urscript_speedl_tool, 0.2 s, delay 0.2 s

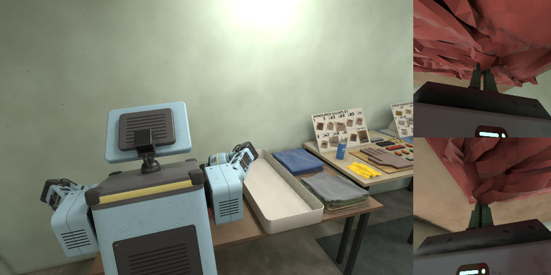R -92 861 1124, -8 90 43, -98 0 -18, 4. L -513 861 938, -8 88 47, -98 0 -18, 7. Base. Camera 906, -4 40 92, 100 9 0

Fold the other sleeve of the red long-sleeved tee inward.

speedl(in_tool([0.004, -0.002, 0.023, 0.00, 0.00, 0.00]), a=5) # right
rq_move(255) # right
speedl(in_tool([0.000, -0.002, 0.016, 0.00, 0.00, 0.00]), a=5) # left
rq_move(237) # left
set_base([0.000, 0.000, 0.00])
